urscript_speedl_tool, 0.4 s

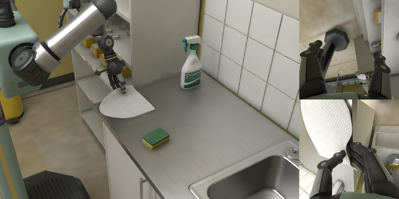R -133 937 1404, 30 90 -32, -46 43 77, 6, tips 0 -16 146, 23 5 148, 0 8 148, -23 7 147. L -406 768 1792, 2 99 -14, 100 -1 8, 126, tips 0 76 145, 23 -74 147, 0 -74 147, -23 -74 147. Camera 1875, 0 58 82, 100 0 0

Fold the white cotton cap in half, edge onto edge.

speedl(in_tool([-0.002, 0.007, 0.000, 0.00, 0.00, 0.00]), a=5) # right
rq_move(255) # right
set_thumb([0.000, 0.009, -0.005]) # right
set_index([0.000, -0.008, -0.005]) # right
set_middle([0.000, -0.005, -0.004]) # right
set_ring([0.000, -0.006, -0.004]) # right
speedl(in_tool([0.000, 0.000, 0.000, 0.00, 0.00, 0.00]), a=5) # left
rq_move(0) # left
set_thumb([0.000, 0.000, 0.000]) # left
set_index([0.000, 0.000, 0.000]) # left
set_middle([0.000, 0.000, 0.000]) # left
set_ring([0.000, 0.000, 0.000]) # left
